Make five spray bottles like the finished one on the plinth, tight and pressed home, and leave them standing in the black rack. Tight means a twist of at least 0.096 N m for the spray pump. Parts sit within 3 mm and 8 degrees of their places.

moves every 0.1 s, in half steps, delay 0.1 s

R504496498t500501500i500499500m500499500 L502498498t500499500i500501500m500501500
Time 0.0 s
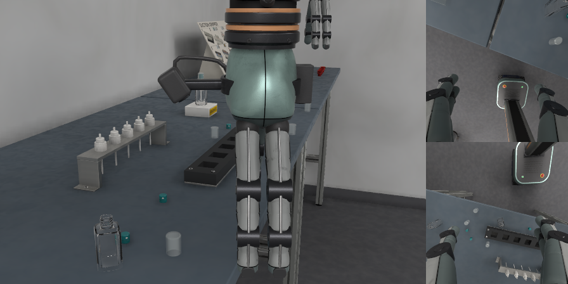C516 R556512507500600500498500400126t500425646i512574647m488574647e626425535 L508540339500600500502500600126t500575645i512426647m488426647e588489337

R504498500t500509500i500491500m500491500e510530497 Lt500491500i500509500m500509500
R500504500t500512500i500488500m500488500e525576488 Lt500488500i500512500m500512500
R494514497500496500500t500511500i500489500m500489500 Lt500489500i500511500m500511500
R488524497502494500500t500508499i500490499m500490499 Lt500492500i500511500m500511500
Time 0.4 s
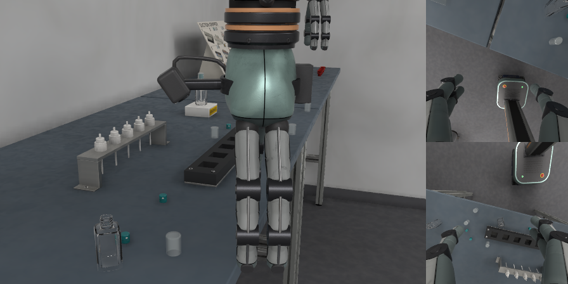C516 R556513508500600499498499400112t500435646i512564647m488564647e628432534 L508540339500600500502500600112t500565646i512436647m488436647e588489337

R482534494502492500500t500507500i500489500m500489500 Lt500493500i500511500m500511500
R474544494502490500500t500506500i500489500m500489500 Lt500494500i500511500m500511500
R469550491502490500500t500506500i500488500m500488500 Lt500494500i500511500m500511500
R469554491502490502500t500507500i500489500m500489500 Lt500494500i500511500m500511500
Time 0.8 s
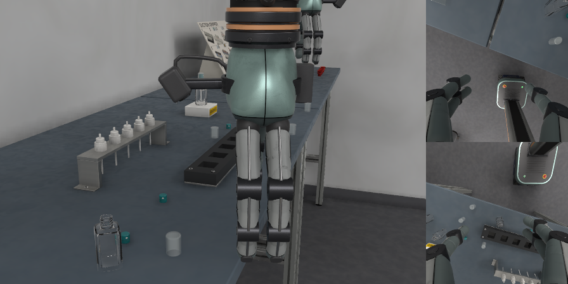C516 R551522507500600499505499400091t500443646i512551647m488551647e630461523 L508540339500600500502500600091t500557646i512449647m488449647e588489337

R469558491502488502500t500508500i500489500m500489500 Lt500493500i500511500m500511500
R468558493502488500500t500508500i500488500m500488500 Lt500492500i500511500m500511500
R468558493500488500500t500509500i500488500m500488500 Lt500491500i500512500m500512500
R468558493500488500500t500509500i500495500m500495500 Lt500491500i500506500m500506500
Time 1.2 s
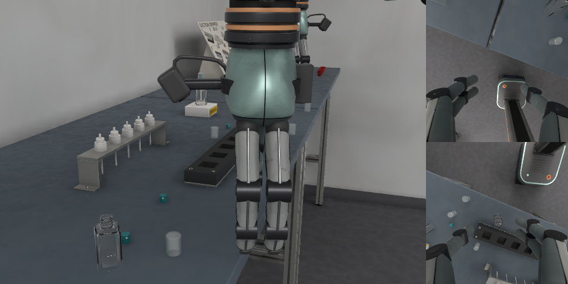C516 R543534505500600500513499401069t500452646i512538647m488538647e624478509 L508540339500600500502500600070t500549646i512461647m488461647e588489337

R472556494502490502500t500509500i500495500m500495500 Lt500491500i500505500m500505500
R474552494502492502500t500510500 Lt500491500i500504500m500504500
R482542496502492502500t500503499i500496499m500496499 Lt500497500i500501500m500501500
R490528497t500513497i500488497m500488497 Lt500492498i500509498m500509498
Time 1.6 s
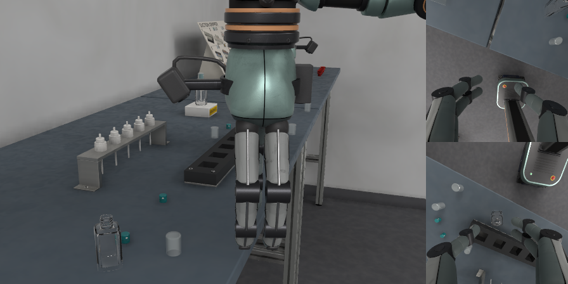C516 R537546504500600499520499402052t500463646i512532647m488532647e617486498 L508540339500600500502500600053t500538646i512468647m488468647e588489337

R498516498502498500500t500502500i500499500m500499500 Lt500496500i500501500m500501500
Rt500512498i500493499m500493499 Lt500495500
Rt500499501i500505501m500505501 Lt500490498i500505499m500505499
Lt500498500i500499500m500499500
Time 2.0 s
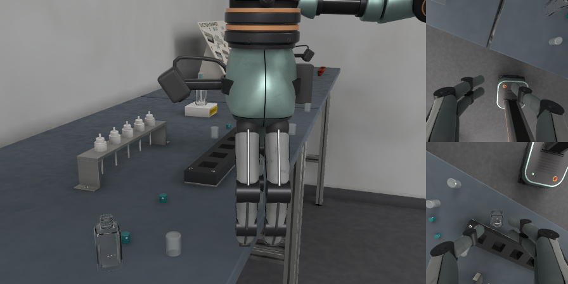C516 R536550504500600500522500403036t500472644i512525646m488525646e615487495 L508540339500600500502500600043t500531645i512471647m488471647e588489337

Ri500505501m500505501
hold
hold
R504496498 L504496496
hold
